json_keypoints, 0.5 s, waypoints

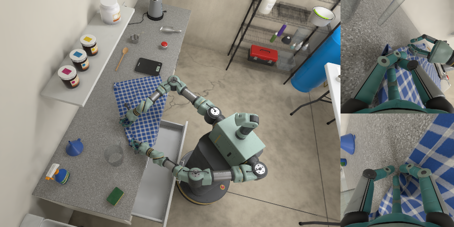R 557 -576 927, 67 -19 -72, -69 20 -69, 17, tips 0 -15 147, 15 6 146, -17 7 146. L 561 -396 941, 34 -89 -31, -5 -35 94, 16, tips 0 -9 140, 3 17 141, 20 -7 136. Camera 765 154 2348, -34 -38 -86, -84 53 10
{"right": {"points": [477.3, -553.5, 1013.6, 570.2, -579.8, 939.9, 544.6, -572.5, 914.3], "thumb": [0.0, -15.1, 146.5], "index": [14.8, 5.8, 145.7], "middle": [-16.9, 7.1, 145.8]}, "left": {"points": [520.1, -289.6, 978.1, 560.4, -402.3, 957.9, 562.2, -389.9, 924.2], "thumb": [0.0, -9.3, 140.3], "index": [3.2, 16.8, 141.3], "middle": [20.4, -7.0, 136.3]}}

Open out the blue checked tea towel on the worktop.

{"right": {"points": [474.9, -554.8, 1009.3, 562.8, -578.0, 930.3, 547.9, -573.9, 915.4], "thumb": [0.0, -5.4, 146.6], "index": [7.8, 4.6, 146.8], "middle": [-8.4, 4.9, 146.4]}, "left": {"points": [520.1, -290.5, 977.9, 559.7, -408.1, 970.9, 563.5, -385.3, 910.2], "thumb": [0.0, -22.8, 127.9], "index": [-30.9, 17.3, 114.8], "middle": [30.3, 17.2, 116.8]}}
